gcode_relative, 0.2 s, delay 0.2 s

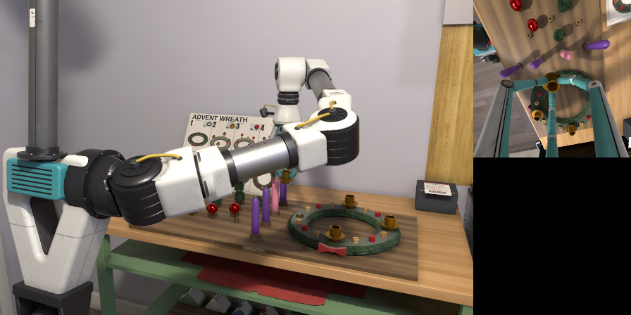R 577 -333 1019, 0 1 -100, 70 -71 -1, 23, tips 0 -17 198, 16 10 199, -16 9 199. Base. Camera -540 -656 1371, 89 38 -25, 39 -92 -1

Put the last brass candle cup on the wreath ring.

G91 G1 X-0.5 Y-4.6 Z-24.0 A-0.1 B0.1 C6.0 S7.6
